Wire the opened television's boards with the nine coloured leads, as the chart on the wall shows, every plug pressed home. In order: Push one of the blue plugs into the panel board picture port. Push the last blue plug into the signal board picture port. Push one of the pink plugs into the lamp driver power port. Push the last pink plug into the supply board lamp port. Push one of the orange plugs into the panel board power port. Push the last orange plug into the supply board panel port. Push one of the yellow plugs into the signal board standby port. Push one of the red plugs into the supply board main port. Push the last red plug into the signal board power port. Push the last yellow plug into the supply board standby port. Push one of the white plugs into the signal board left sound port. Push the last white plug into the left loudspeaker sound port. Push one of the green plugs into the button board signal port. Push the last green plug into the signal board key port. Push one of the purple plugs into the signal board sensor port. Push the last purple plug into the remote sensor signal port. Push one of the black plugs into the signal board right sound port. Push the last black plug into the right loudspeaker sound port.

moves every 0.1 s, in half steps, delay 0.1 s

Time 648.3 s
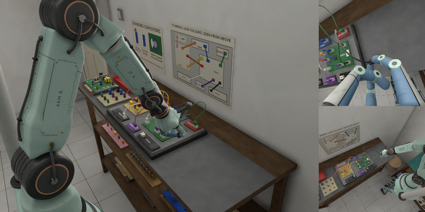C528 R505644465534587535475544414018t500527600i512502645m489502646e447518407

R464502526506504501500
R448504538513510501500
R437506549518516501500
R432508559524522502500
R431512568527528503500
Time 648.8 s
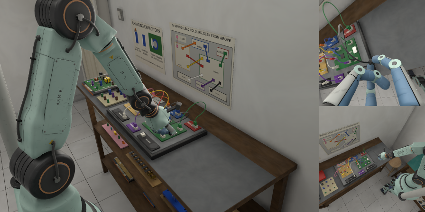C528 R496644471536585538470550418018t500527600i512502645m489502646e443518410

R434514573528534502500
R438518575528538502500
R447524576524538500500
R451530578520536497500
R460536574515530497500
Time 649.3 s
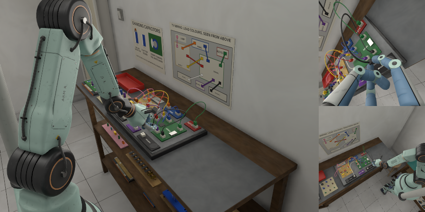C528 R478649492550574545446567449018t500527600i512502645m489502646e437524427

R472538563510520497500
R485534543504510499500
R495528524
R500516507
R501506502500498500500
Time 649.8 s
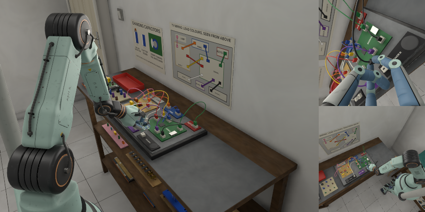C528 R471658507559570541440572464018t500527600i512502645m489502646e432536444

hold
hold
hold
hold
hold
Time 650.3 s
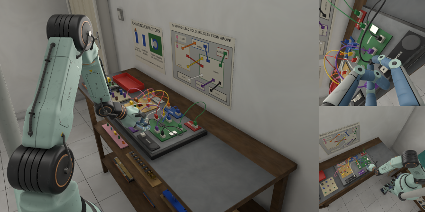C528 R471659507559570541440572464018t500527600i512502645m489502646e432536445

hold
hold
hold
hold
R490504497
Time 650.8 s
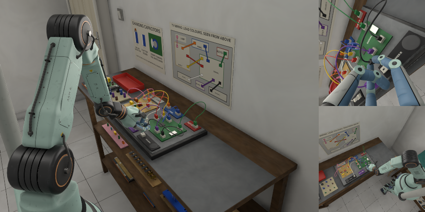C528 R471659507559570541440572464018t500527600i512502645m489502646e432536445

R482508496499500498500
R478510494
R478510494
R478510494500498497500
R478512494
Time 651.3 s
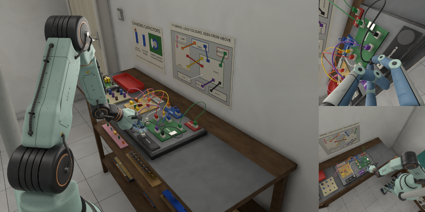C528 R467661506559570541441572463018t500527600i512502645m489502646e430537446

R485508496
hold
hold
hold
R500502500
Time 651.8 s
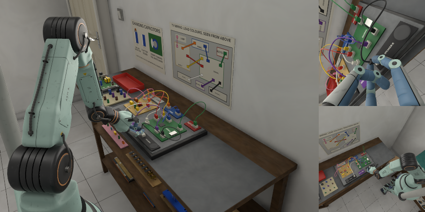C528 R464662505560569542442573463018t500527600i512502645m489502646e428538447

R498504501500502500500
R498508504
R500510507
R500508507
R501506504
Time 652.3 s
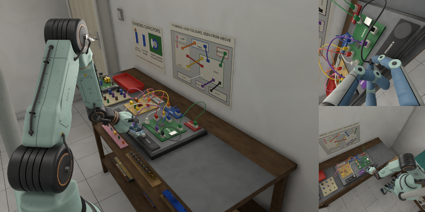C528 R464664506560569541442573464018t500527600i512502645m489502646e428539449

R500506503
R500506503
R501508502
R502510499
hold
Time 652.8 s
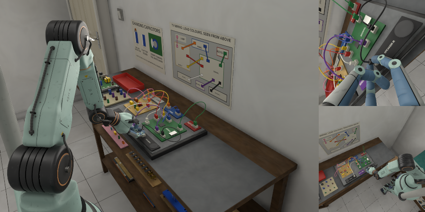C528 R464666506560569541442573464017t500527600i511500645m489501646e428541450

R502506499
R502506499
hold
hold
R501510502
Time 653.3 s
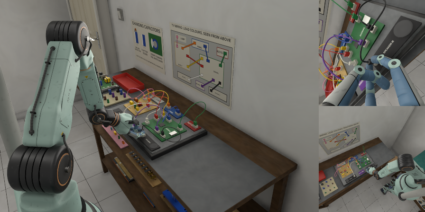C528 R464666506560569541442573464018t500527600i511500644m488499645e428541451

R503514500
R503516500
R504516502
hold
hold
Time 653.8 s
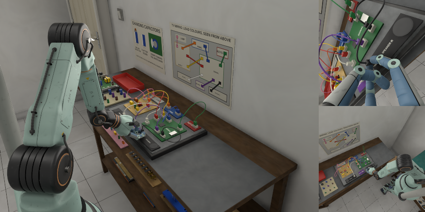C528 R464668506560569541442573464017t500527600i510498643m488499645e428543452

hold
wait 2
Ri506504500m494504500
hold
Rt500501501i506504499m494504499
Ri507504499m494505499
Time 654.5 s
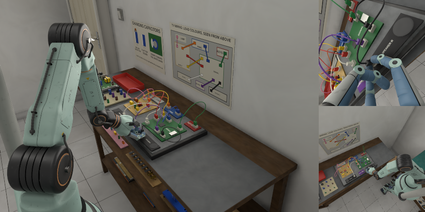C528 R464669506560569541442573464021t500527600i513500643m486500644e428543452

Rt500501502i507504499m493505500
Ri507507503m496505502
Rt500499499i502506504m500505503
Rt500499497i498505503
Rt500499498i497503502m503502501
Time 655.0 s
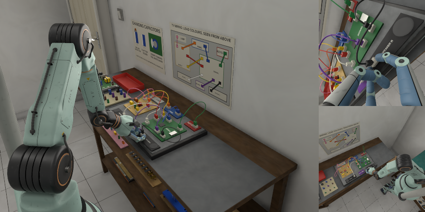C528 R465669506560569541442573463033t500528601i522507644m479508646e428544452

Rm502501500
Ri499501501
Rt500500501m501501500
R500498500
R500488500t500501502i499501501
R502476499t500501502
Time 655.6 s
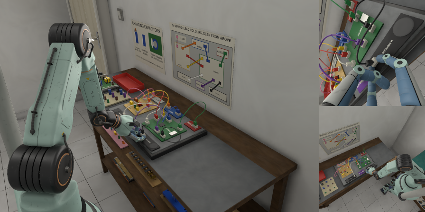C528 R465668506560569541442573463031t500527600i519510646m481511647e428543452

R502462503499502498500i499500500
R504456505498504497500
R502470506
R500490503499502498500
R500500500
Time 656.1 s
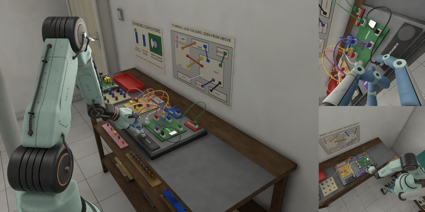C528 R465660507562568539442573464031t500529602i518510647m482511647e427538447

hold
Ri494496500m507496500
Ri493496500
Ri492495500m508496500
Ri491495498m509495498
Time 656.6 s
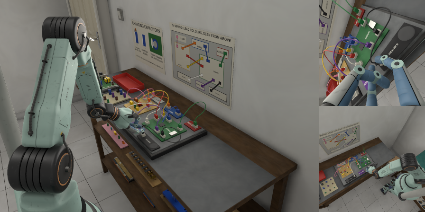C528 R465660507562568539442573464023t500529602i513508647m487508647e427538447

Ri492495497m509495497
hold
hold
Rm504498498
Rt500500498
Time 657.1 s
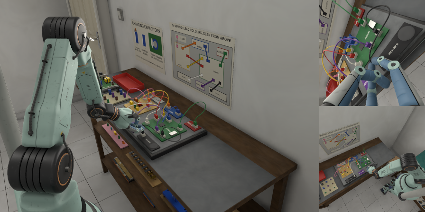C528 R465660507562568539442573464014t500528602i508503646m493504646e427538447

hold
Rt500500499
Rt500500501
hold
R500500500t500500502
R501504502
R502510503t500499498
R502514499t500499497
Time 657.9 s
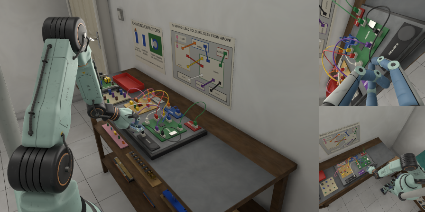C528 R465660507562568539442573464014t500528602i508503646m493504646e427538448

R500518497
R499518496
R498518497
R498518497t500500501i494506500m504507501
R499520498i493509501m505511502
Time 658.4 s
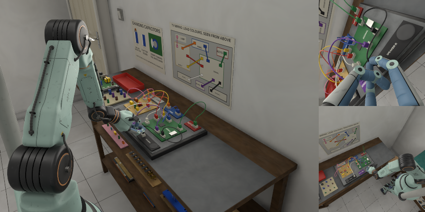C528 R465663507562568539443574464012t500528599i507497643m494496643e427541450

R499516498t500501502
Rt500501502i494510502m504512503
R503502500i495511502m503512503
R504486502t500499498i496511502m502513503
R504484499i497506499m503506499
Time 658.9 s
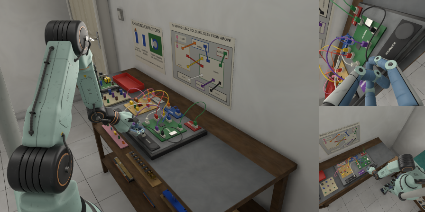C528 R465664507562568539443574464012t500528602i506497645m494497645e427541450

R502494499t500499498i497503497
R500500500i498499497m503499497
Ri498498498m503498498
Rt500500501
Ri508504501m492505501
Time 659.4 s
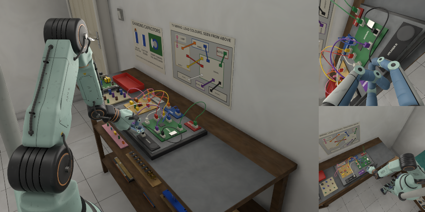C528 R466662507562568539442573464013t500527599i507504645m493504645e428539448

Rt500501502
Rt500501502i508505501m492505501
Ri506503501m495503501
Rt500500498
Rt500499497
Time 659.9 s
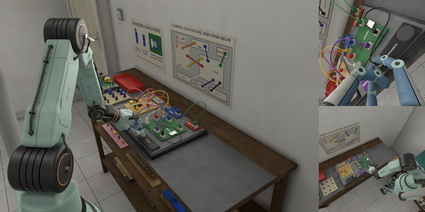C528 R466662507562568539442573464026t500528602i515508646m485508646e428539448

Rm499501500
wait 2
Rt500500501
hold
Rt500501502
Rt500501502
R493494490498498501500t500501502
R480486475496496501500
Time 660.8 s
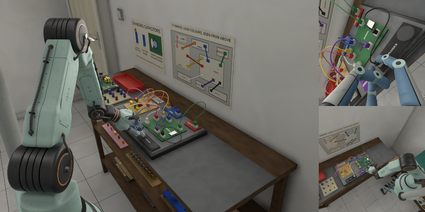C528 R465662507562568539442573463029t500528601i517509647m484510647e428539448

R483474453496498501500
R504464428494502502500
R532456418493508500500
R554452418494516499500
R573448420499522498500
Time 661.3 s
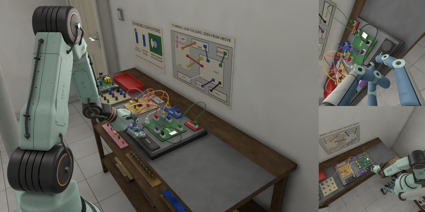C528 R467652490562570534441571461029t500529602i517509647m483510647e428529437

R582446426502526499500
R587448429502528499500
R592454433502530499500
R596460435503532498500
R598464434503532498500
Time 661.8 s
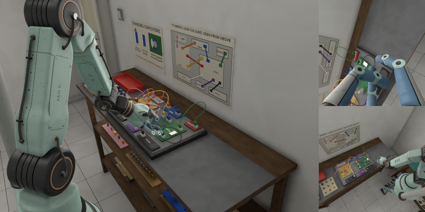C528 R491639469569570519434572478029t500529602i517509647m483510647e434519419

R597470432500532497500
R599476428500532497500
R593480430502532499500
R589482428502532499500
R586486425500530497500
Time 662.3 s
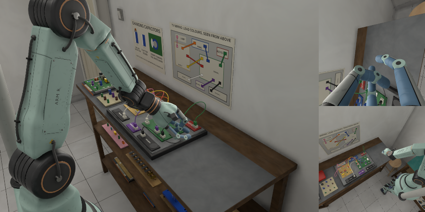C528 R516632450572569500431572500029t500529602i517509647m483510647e441517410

R584490422499530498500
R571494428499526498500
R555500443499520498500
R535504462499514498500
R517502483
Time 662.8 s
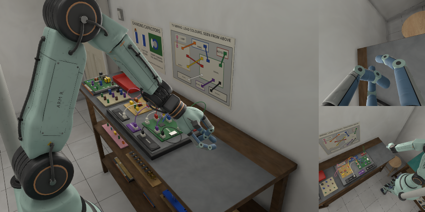C528 R535630431571569484433572515029t500529602i517509647m483510647e448519407

hold
hold
hold
R500500500t500489522i507505500m492504500
Rt500487524i514509504m486508504
Rt500486522i515509504m485509504
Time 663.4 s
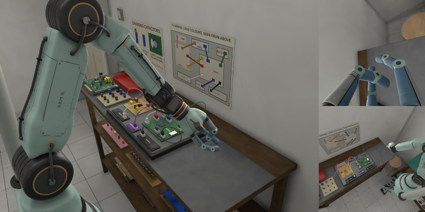C528 R536630430571569482433573516030t500528606i518510647m483510647e450519407

Rt500488511i515509503m485509503
Rt500480517i516509502m484509502
Rt500479517i516509501m484509501
Rt500477516i516509500m484509500
Rt500473513i516509499m484509499
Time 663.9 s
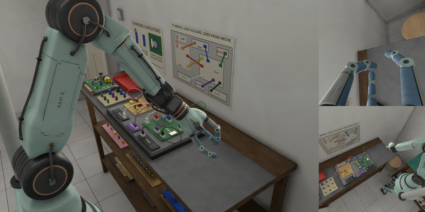C528 R536630430571568482433573516047t500505636i538522651m462522651e450519407

Rt500472510i516509497m484509497
Rt500471507i515509497m485508497
Rt500470503i512507497m488507497
Rt500476500i509505498m492505498
Rt500476498i507504498m494504499
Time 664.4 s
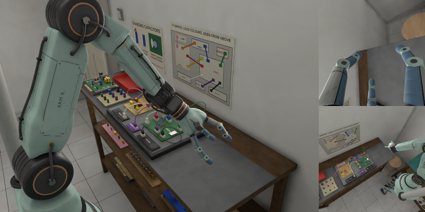C528 R536630430571568482433573516108t500459655i563537649m437536649e450519407

Rt500476496i505503499m495503499
Rt500477494m496502499
Rt500478492i502501499
Rt500487495
Rt500495498
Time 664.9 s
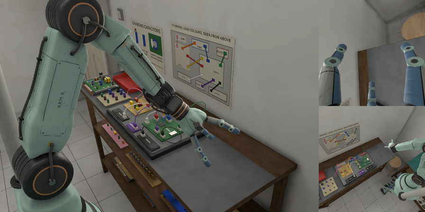C528 R536630430571568482433573516142t500423649i571541647m430540647e450519407

hold
hold
Rt500501500
hold
hold
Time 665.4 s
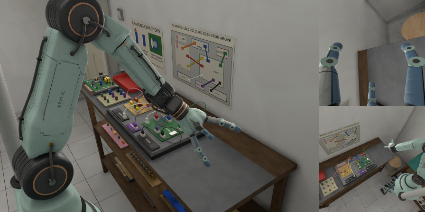C528 R536630430571568482433573516142t500418647i571541646m429541647e450519407

hold
hold
hold
hold
hold
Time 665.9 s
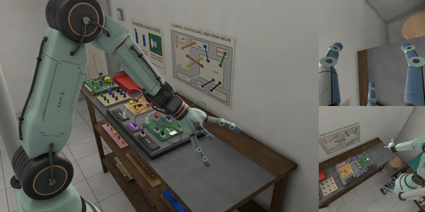C528 R536630430571568482433573516142t500418647i571541646m429541647e450519407

done
